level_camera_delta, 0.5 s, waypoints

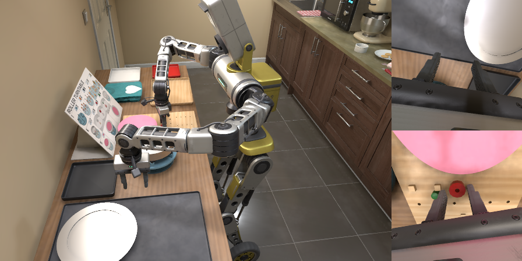R -165 876 1217, 0 100 0, -32 0 95, 39. L -207 757 694, -1 100 0, -99 -1 -12, 60. Base. Camera 921, 0 60 80, 100 0 0

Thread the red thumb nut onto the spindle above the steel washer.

R499506500500500500503 L500500500500500501500 B500500500
